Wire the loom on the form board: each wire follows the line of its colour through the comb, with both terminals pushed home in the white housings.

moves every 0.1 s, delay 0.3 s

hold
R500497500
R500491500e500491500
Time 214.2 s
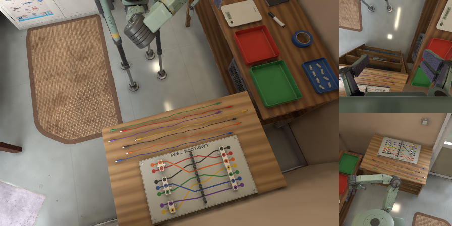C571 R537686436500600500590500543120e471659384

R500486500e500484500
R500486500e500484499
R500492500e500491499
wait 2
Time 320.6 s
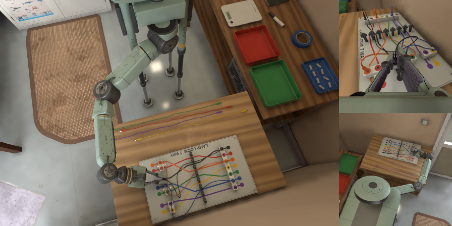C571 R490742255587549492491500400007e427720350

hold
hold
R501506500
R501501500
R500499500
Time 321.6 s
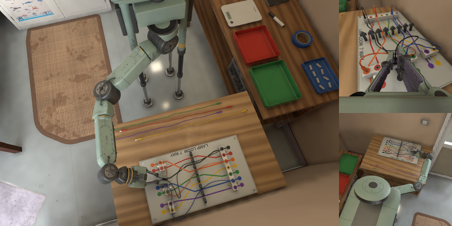C571 R491743255586550493491500400007e427719350

hold
hold
R500500500500500500510
R500500500500500500506
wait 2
R498497501
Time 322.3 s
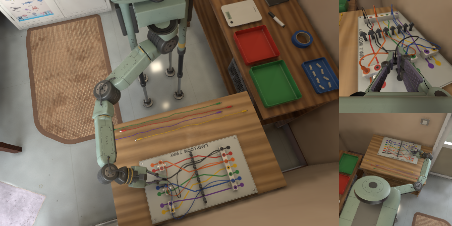C571 R491743255586550493492500400008e427719349

R493490501
R489485501
R487483501
R489486501
R494493501
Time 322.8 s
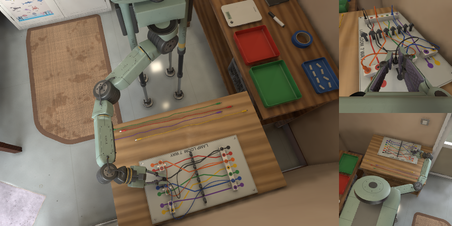C571 R489741256586550493492500400013e426719350

R498498500
hold
hold
R505486504500499504500
R511473508499497509518
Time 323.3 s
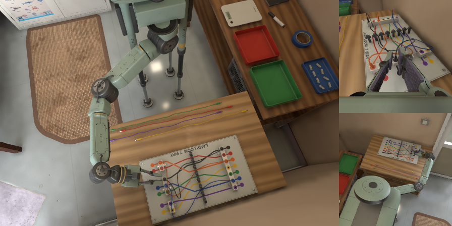C571 R485735256586550493491500400013e425716350

R521469516498496513500
R529475524499496515500
R535486528499496514500
R540495531499496512500
R542502532499496511500
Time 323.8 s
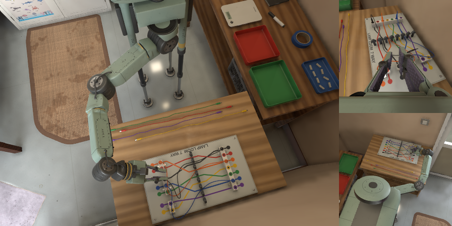C571 R492725261578562495496498400020e424707350

R541504533499496511500e503476499
R541505533499496511500e507474496
R541504532499496511500e511477492
R542505533500496511500e514477490
R541504532500497511500
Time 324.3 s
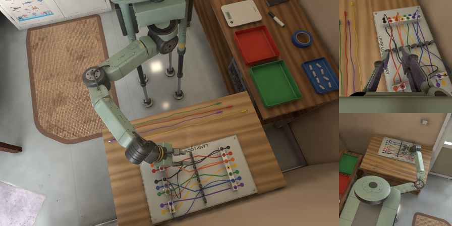C571 R515724280560580499504495400031e424691351

R541504532499497511500
R541504533499496511500
R541505532499496511500
R541504532499496511500e537482480
R542504533499497511500e541489478
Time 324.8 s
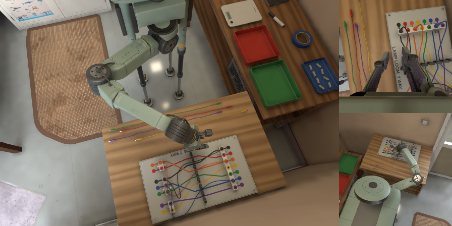C571 R538727297542591501512496401031e435677344

R541504532499497511500e544496477
R541504532499496511500e549499477
R541504532499496511500e553502478
R541505532499497511500e558503481
R541506532499497511500e560498487
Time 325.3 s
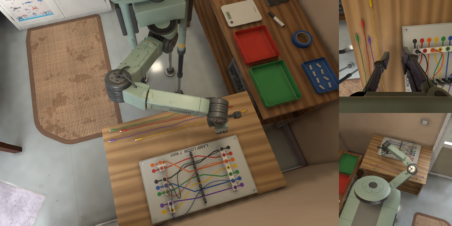C571 R560729315522598501519497402031e458671332

R540509531499497510500e560496493
R538513530499497508500e557510493
R535521527500498505500e549519494
R530526522500499503500e538516497
R521524517
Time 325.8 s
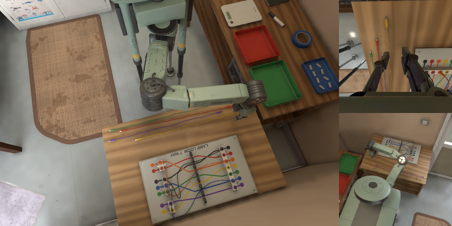C571 R582733332502600500525500403031e490673325

R513517511
R506510505
hold
R500500500
R500499500
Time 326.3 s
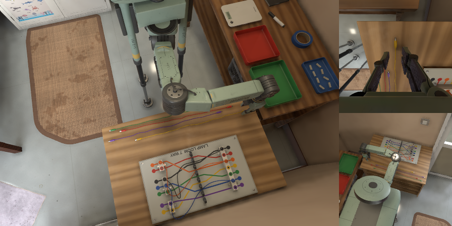C571 R592744340499600500526500404031e504679325

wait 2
R500509500500500500482
R499518499
R499521500
R500518500
R500515500
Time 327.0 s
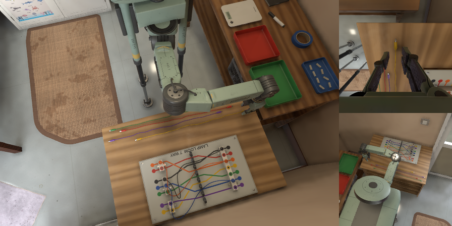C571 R592746340500600500526500403031e504680324

R500512500
R500508500
hold
hold
R500500500500500500486
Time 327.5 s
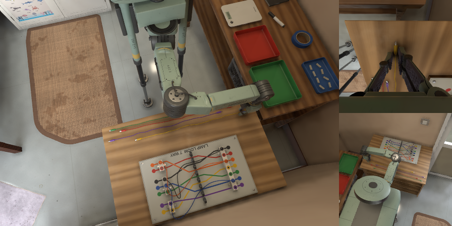C571 R592755340500600500526500404013e504684323

hold
hold
hold
hold
hold
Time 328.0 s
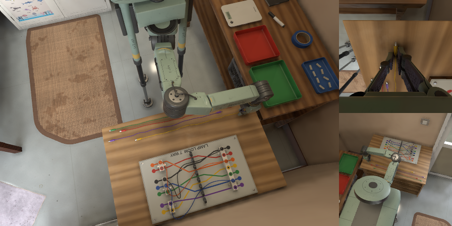C571 R592755340500600500526500404008e504684323

hold
hold
R500490498
R499478495
R497469488498499503500
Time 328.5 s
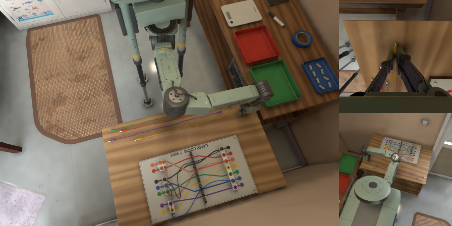C571 R592755340500600500526500404007e504684323

R496466482497498507500
R495462475495496511500
R493460469494495513500
R491461464493494515500
R489469461492494516500
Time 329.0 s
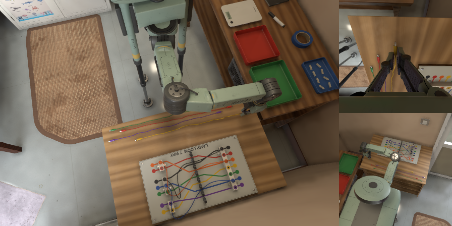C571 R590739332491600496529499404007e506675326

R487478457491494516500
R485486455492494516500
R484493454492494516500
R483498453491494516500
R482500452491493517500
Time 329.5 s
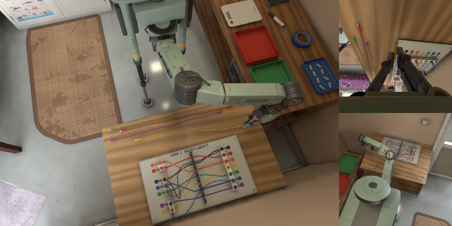C571 R584724310465592481540497409007e516667332

R483501453491493516500
R483501452491493517500
R484502453492494516500
R484508457493494514500
R483515462493494512500
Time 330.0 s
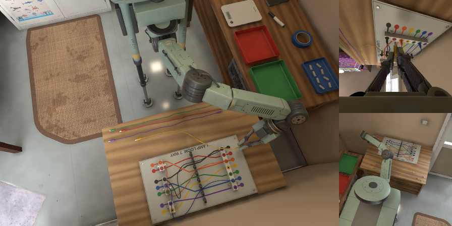C571 R575723285443574464551498414007e524669334

R484525473495496508500
R488531484
R490531490499499501500
R492527493
R495517497
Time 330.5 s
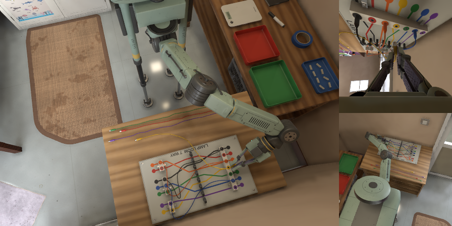C571 R567732268433559454557500418007e526677332

R498508499
hold
hold
hold
R500503500
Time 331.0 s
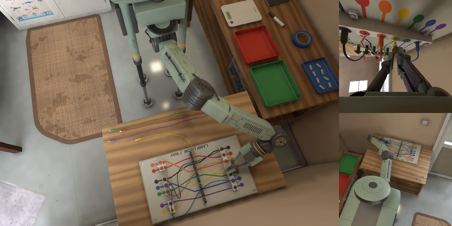C571 R564740267434559453557500418007e525680330

R500505500
R500506500
R500505500
hold
hold
hold
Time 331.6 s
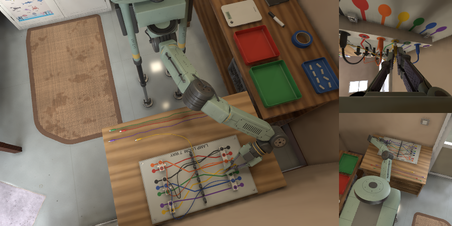C571 R564741266434558453557500418007e525681330

hold
R501502501
R503503502
R503503502
R503504502
hold
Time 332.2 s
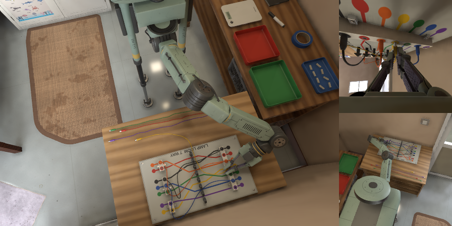C571 R564742267434559453557500418007e525682330

hold
R505503502
R507502504
R508500505
R509500505
R508501505
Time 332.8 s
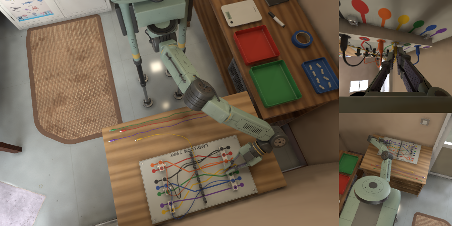C571 R565742267433557453557500418007e527682330

R506502505
R505502504
hold
R501501501
R499501500
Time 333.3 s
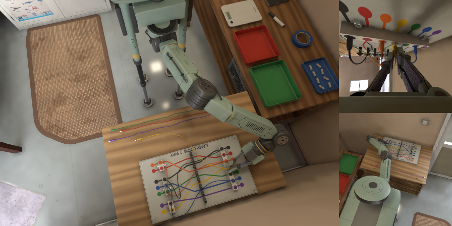C571 R567741269433558453557500418007e528682331

R499502500
R500504500
R500505500
hold
hold
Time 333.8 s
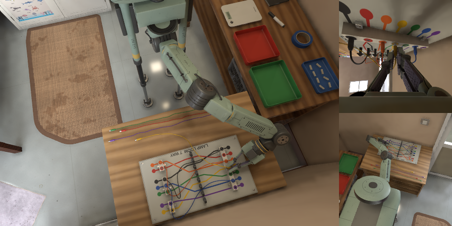C571 R567741269434558453557499418007e528682331

R500507500
R500509500
R500511500
R500512500
R500510500
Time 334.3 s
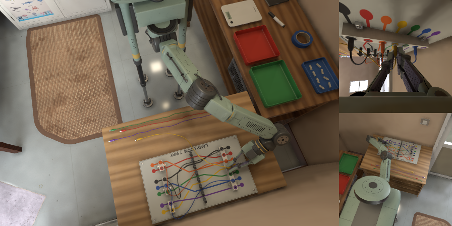C571 R567742269433558453557499418007e528682331

R500511500
hold
hold
hold
R500506500
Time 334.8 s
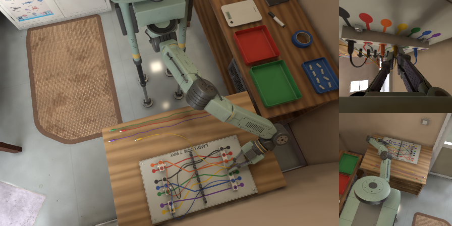C571 R567743269433557453557499418007e528683331

R500502500
R500499500
R500498500
hold
hold
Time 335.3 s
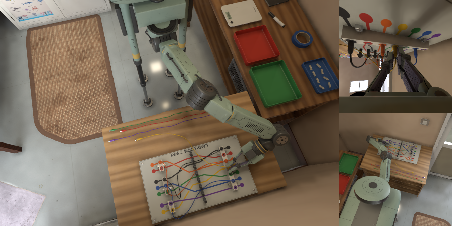C571 R567743269434558453557500418007e528683331

R501498500500500500510
R501498500500500500507
hold
hold
R502497502
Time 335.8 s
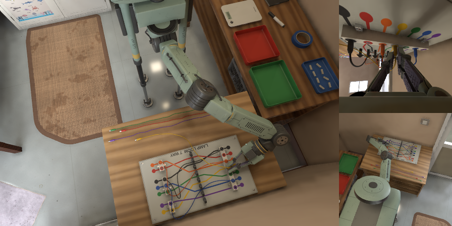C571 R568742269434559453557500418014e528682331

R505491505
R509485506
R510483507
R508486506
hold
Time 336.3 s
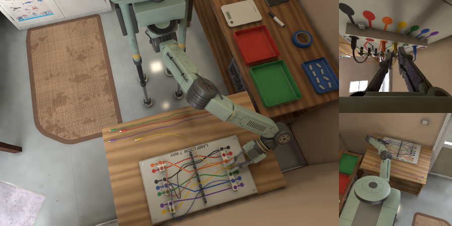C571 R569740270434559453557500418014e528681331

hold
hold
hold
R494486502502501496500
R486473504504502492518
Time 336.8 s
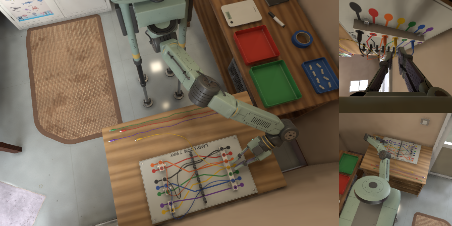C571 R572735272434559453557500418014e530679333

R473470508506504489500
R462476511507505487500
R454487513507504487500
R451498515507504488500
R450504515507504489500
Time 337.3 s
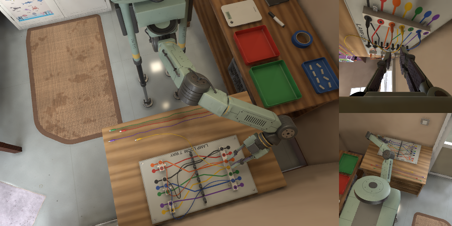C571 R564725275440569460554498416025e520671331

R450506515506504489500e435494503
R449506515506505489500e432507503
R449506515507505489500e432511507
R450506514507504489500e436507514
R449506515507504489500e437506520
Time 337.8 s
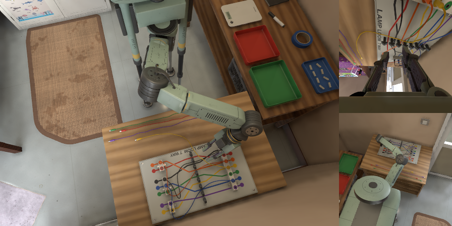C571 R534725284457586473547496412032e477662331

R450506515506504489500
R449506515506504489500
R451505515506504489500
R450506515507504489500
R450506515507503490500
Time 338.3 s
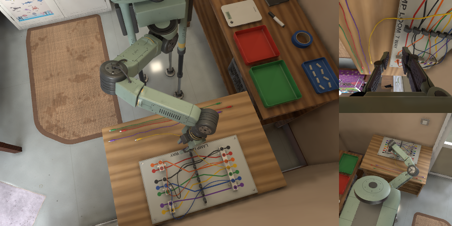C571 R507728292475596485540496409032e443666343

R451507514506503490500
R452510514505503490500
R452515514505503492500e469516539
R458521513504502495500e477513533
R465526510502501497500e482514527
